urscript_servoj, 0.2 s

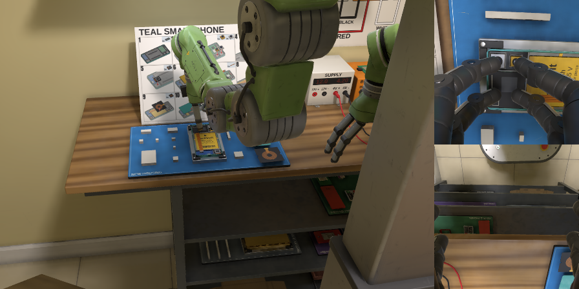R joints -37 -68 78 108 106 164 52, 237 -81 139, 0 0 -100, 0 100 0, 126, tips 18 -74 147, 18 74 147, -18 74 147, -18 -74 147. L joints 10 10 44 49 57 -131 38, 564 237 46, 0 -17 -99, -100 3 0, 12, tips 18 14 146, 18 -14 146, -18 -13 146, -18 13 146. Torso joints 716. Camera -478 404 691, 81 -16 -56, -18 -98 2
servoj([-0.6413, -1.1789, 1.3528, 1.8858, 1.8454, 2.8617, 0.9159]) # right
rq_move(0) # right
set_thumb([0.018, -0.074, 0.147]) # right
set_index([0.018, 0.074, 0.147]) # right
set_middle([-0.018, 0.074, 0.147]) # right
set_ring([-0.018, -0.074, 0.147]) # right
servoj([0.1676, 0.1703, 0.7614, 0.8525, 0.9965, -2.2787, 0.6699]) # left
rq_move(230) # left
set_thumb([0.018, 0.014, 0.146]) # left
set_index([0.018, -0.014, 0.146]) # left
set_middle([-0.018, -0.013, 0.146]) # left
set_ring([-0.018, 0.013, 0.146]) # left
set_torso([0.716])

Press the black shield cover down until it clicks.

servoj([-0.6424, -1.1812, 1.3535, 1.8878, 1.8447, 2.8623, 0.9164]) # right
servoj([0.1677, 0.1530, 0.8039, 0.8477, 1.0273, -2.3188, 0.7011]) # left
rq_move(185) # left
set_thumb([0.018, 0.027, 0.146]) # left
set_index([0.018, -0.028, 0.146]) # left
set_middle([-0.018, -0.037, 0.147]) # left
set_ring([-0.018, 0.037, 0.147]) # left
